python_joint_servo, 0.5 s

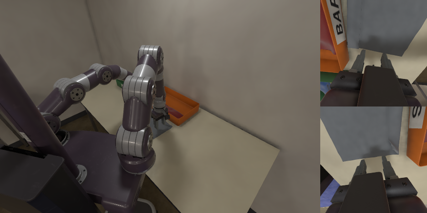R joints -1 36 23 103 1 18 -52, 425 -184 75, -1 0 -100, 79 -61 -1, 48. L joints -20 67 8 53 0 51 -108, 575 0 73, 1 0 -100, -79 61 -1, 48. Torso joints 806. Base. Camera -232 -354 760, 76 19 -62, 22 -97 -3
right.servo_j([-0.012, 0.636, 0.399, 1.801, 0.012, 0.309, -0.913])
right.gripper.move(0.048)
left.servo_j([-0.352, 1.169, 0.143, 0.921, 0.000, 0.898, -1.878])
left.gripper.move(0.048)
torso.move(0.806)
base.move(0.000, 0.000, 0.000)

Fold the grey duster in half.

right.servo_j([-0.003, 0.740, 0.427, 1.733, 0.021, 0.240, -0.877])
left.servo_j([-0.366, 1.312, 0.109, 0.800, -0.002, 0.919, -1.908])
